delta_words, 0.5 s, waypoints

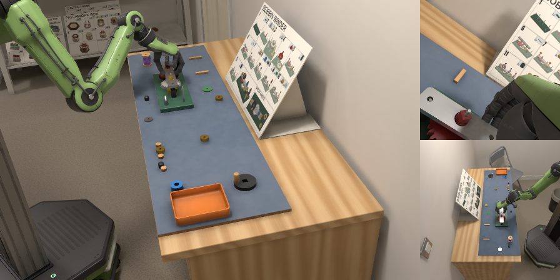R -185 703 1501, 0 100 1, 99 0 17, 26, tips 14 25 124, 24 66 126, 7 66 125, -10 44 56. Base. Camera 780, -4 55 83, 100 6 0

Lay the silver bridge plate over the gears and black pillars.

R down 4 away 1 tipaway 0 close 15t504533488i498484495m498484494r500500500 B500500500
